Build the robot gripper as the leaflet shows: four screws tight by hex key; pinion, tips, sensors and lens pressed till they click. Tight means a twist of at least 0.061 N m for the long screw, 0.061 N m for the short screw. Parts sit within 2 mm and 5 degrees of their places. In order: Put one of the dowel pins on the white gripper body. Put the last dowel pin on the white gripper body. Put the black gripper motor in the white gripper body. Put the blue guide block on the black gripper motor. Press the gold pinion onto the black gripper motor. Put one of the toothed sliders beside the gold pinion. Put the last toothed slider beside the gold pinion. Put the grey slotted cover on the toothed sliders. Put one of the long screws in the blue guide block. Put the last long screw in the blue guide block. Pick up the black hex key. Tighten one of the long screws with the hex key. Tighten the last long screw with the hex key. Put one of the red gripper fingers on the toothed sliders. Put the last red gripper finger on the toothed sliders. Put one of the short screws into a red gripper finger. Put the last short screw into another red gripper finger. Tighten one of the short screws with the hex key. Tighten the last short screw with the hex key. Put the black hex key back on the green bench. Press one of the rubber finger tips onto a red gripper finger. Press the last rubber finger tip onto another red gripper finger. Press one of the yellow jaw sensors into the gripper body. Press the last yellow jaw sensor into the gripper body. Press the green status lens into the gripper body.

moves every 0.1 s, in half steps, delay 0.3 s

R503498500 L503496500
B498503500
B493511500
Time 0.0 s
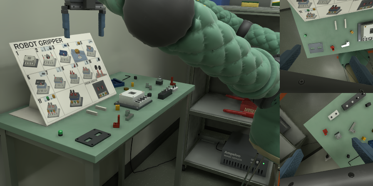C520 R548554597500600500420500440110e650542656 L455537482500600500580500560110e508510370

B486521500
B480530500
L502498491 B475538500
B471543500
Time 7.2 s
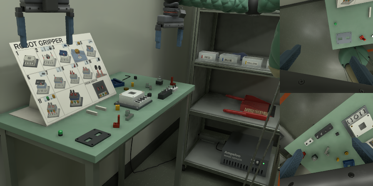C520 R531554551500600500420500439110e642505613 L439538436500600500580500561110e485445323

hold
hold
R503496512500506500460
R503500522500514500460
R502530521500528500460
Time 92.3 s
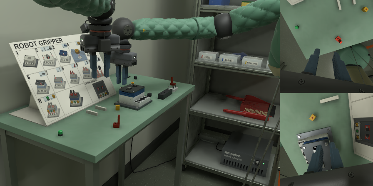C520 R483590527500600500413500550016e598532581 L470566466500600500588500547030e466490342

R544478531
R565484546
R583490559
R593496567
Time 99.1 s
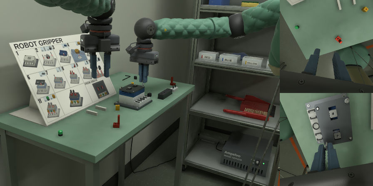C520 R506590537501600499413501550007e618532594 L470566466500600500588500547030e466490341

R503508500
R503508500
R503506500
R503506500
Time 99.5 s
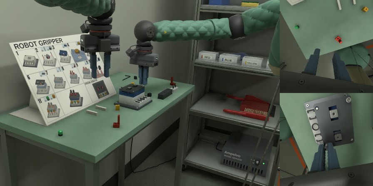C520 R506593537501600499413501550007e619534594 L470566466500600500588500547030e466490341

hold
hold
R503496500
hold
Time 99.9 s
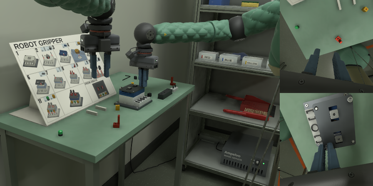C520 R506594537501600499413501550007e619535593 L470566466500600500588500547030e466490341

hold
hold
R503496500500500500515
hold
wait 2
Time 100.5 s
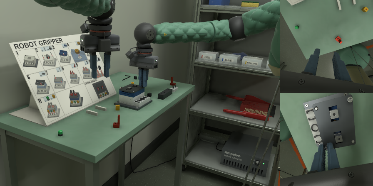C520 R506594537501600499413501550016e619535593 L470566466500600500588500547030e466490341

R503492500
R503476500
R501464508500506500500
R494462531500522500500
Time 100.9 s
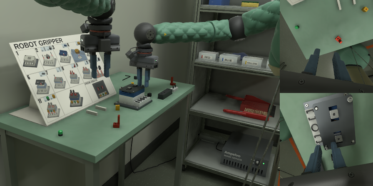C520 R506594537501600499413501550022e619534594 L470566466500600500588500547030e466490341

R488470556500542500500
R479482582500564500500
R476492592500580500500
R475494594502590501500
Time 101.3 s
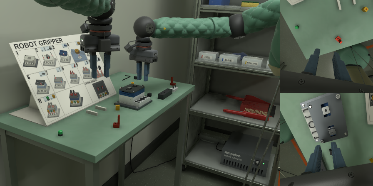C520 R503587546501600499427501568022e620532595 L470566466500600500588500547030e466490341

R476496589502592501500
R478496583502592501500e491520486
R481496578502590501500
R482498574502590501500
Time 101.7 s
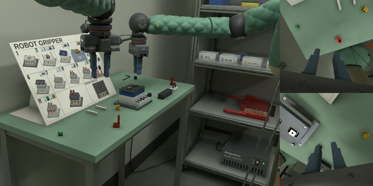C520 R497586566501600499485502599022e621533595 L470566466500600500588500547030e466490341

R481498576502590501500
R480500577502592501500
R481500573502590501500
R480504577501594498500
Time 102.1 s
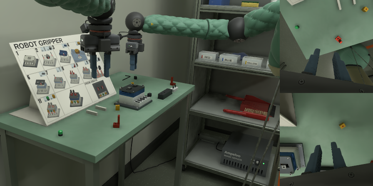C520 R493586581500600499545501590022e620536593 L470566466500600500588500547030e466490341

R480508580501594498500
R480512580502590501500e456506469
R482520581502588501500
R481536578503586500500
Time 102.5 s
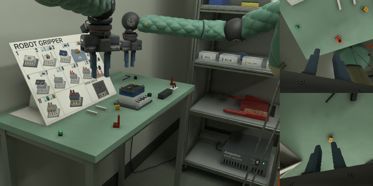C520 R488588598500600499592500540022e615537590 L470566466500600500588500547030e466490341

R483546570503576500500
R487552550502562501500
R494550528502542501500
R499542512502526501500
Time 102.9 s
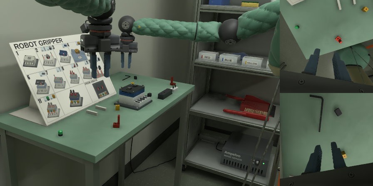C520 R483596615500600499598500478022e607538585 L470566466500600500588500547030e466490341

R500524503502512501500
R503508500502504501500
hold
hold
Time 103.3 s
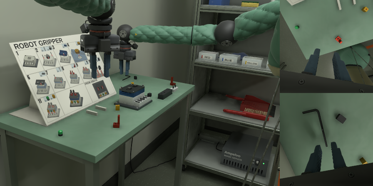C520 R482605619500600500590500456022e604539581 L470566466500600500588500547030e466490341

hold
R501510498
R500522500
R501526498
R503520500
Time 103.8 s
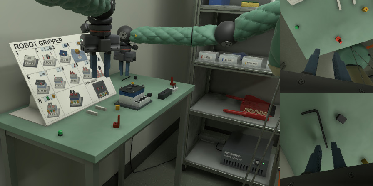C520 R482606619500600500590500456022e603540581 L470566466500600500588500547030e466490341

R504510501
R504500498
hold
hold
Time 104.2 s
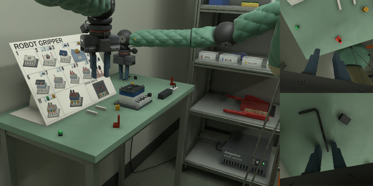C520 R482611620500600500590500456022e602541579 L470566466500600500588500547030e466490341

R503496500500500500478
hold
hold
hold
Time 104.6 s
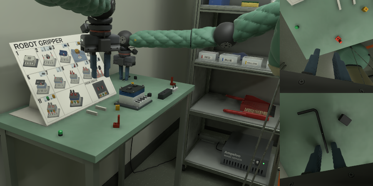C520 R482611620500600500590500456016e602541579 L470566466500600500588500547030e466490341

hold
hold
R504478498500496500500
R504456498503490500500
R505430496507480498500
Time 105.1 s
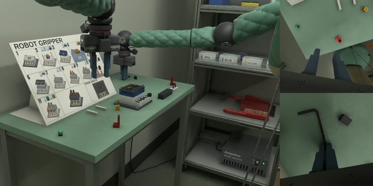C520 R482612619500600500590500456003e602541579 L470566466500600500588500547030e466490341

R508412493512468497500
R510398480518452496500
R515392464521440496500e518470529
R516394445524430498500
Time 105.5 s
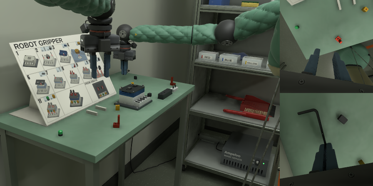C520 R482598619501600506595501470003e606537584 L470566466500600500588500547030e466490341

R520410430526424502500
R523426415528418506500
R523442405527414510500 L503494500
R522460397525412516500 L504478501502500497500
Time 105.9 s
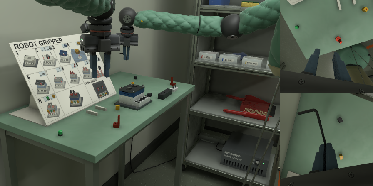C520 R486575605492596526596501528003e616531594 L470566466500600500588500547030e466490341

R522472394522414521500 L508456506503498492500
R522480387519414524500 L516436519507496488500
R522486380516410529500 L523424537510494483500
R523492375510410530500 L538428563515492474500
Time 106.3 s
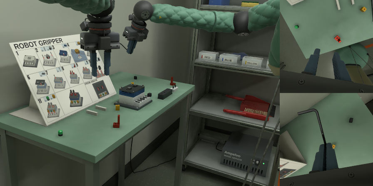C520 R490568586466589530566500575003e631529602 L470562466503600502588497547030e466488341

R527494373504412531500 L553442587518490469500
R528494369499416532500e553510509 L559462601521490466500
R531494368494420528500 L560480607521490466500
R532492377492432524500 L556490602520490470500
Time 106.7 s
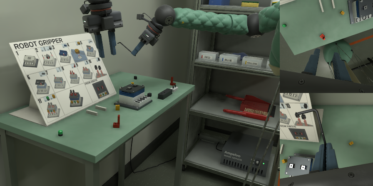C520 R496566556433575499498499600003e647532606 L479547482523596515582473551030e463493346

R533492382490440523500 L555494596520490473500
R529494404491454516500e497498500 L545496576516492479500
R526498422492466511500e488496499 L539498561512494487500
R518502446494478508500 L526504542508498493500
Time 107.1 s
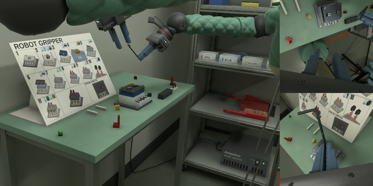C520 R501565533430563466456500590003e654533607 L489545501540587528571451551030e459508360

R512508464496486505500 L518508526504498495500
L510504513
R504500495
L503498500502500501500
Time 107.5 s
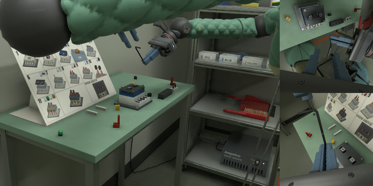C520 R505566520435557451440500580003e653533607 L495547512546582534565443550030e458516368

hold
hold
hold
L503496500
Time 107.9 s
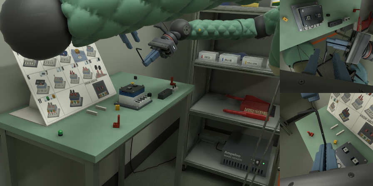C520 R505566520435557451440500580003e653533607 L495547512545582535565443550030e458517368

L504496501
L512502507e497508518
L522508514
L532516521
L536526525
L525536516
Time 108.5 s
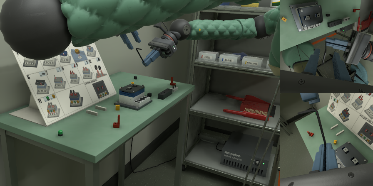C520 R505566520435557451440500580003e653533607 L497548514545582535565443550030e458517370

L512540507
L506532499
L504522498
L503510500
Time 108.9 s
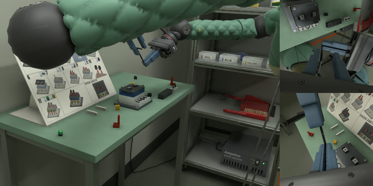C520 R505567521435557451440500580003e653533607 L502556518545582535565443550030e459523374

hold
hold
hold
L504498498500500500470
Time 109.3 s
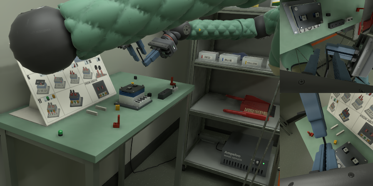C520 R505566520435557451440500580003e653533607 L502559518545582535565443550030e459524374

hold
L503496500
hold
hold
hold
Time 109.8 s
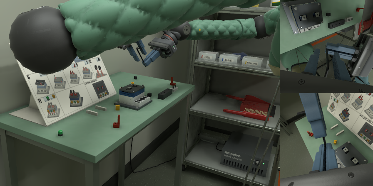C520 R505567520435557451440500580003e653533607 L502559518545582535565443550004e459524374

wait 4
L502496501
hold
hold
hold
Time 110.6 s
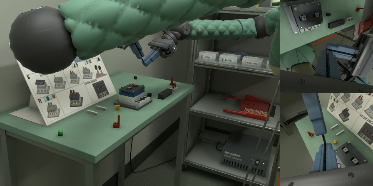C520 R505566521435557451440500580003e653533607 L502559518545582535565443550004e459524374

R504498498502498501523
hold
R502498497500500500500
hold
R504496498
hold
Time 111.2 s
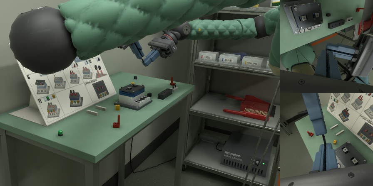C520 R505567521435557451440500580016e653533607 L502559518545582535565443550004e459524374

R509492504
R520482513
R530472520
R538466526
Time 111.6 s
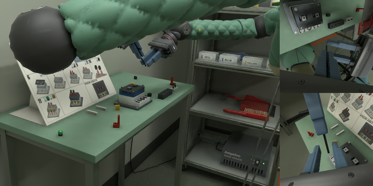C520 R506566521435557451440500580026e653533607 L502559518545582535565443550004e459524374

R538464533501498498500 L499492502498494503500
R532466544504498495500e527458520 L490482507495484506500
R529476559507498490500 L477480518490468510500
R535488581512496484500 L461486529485452514500
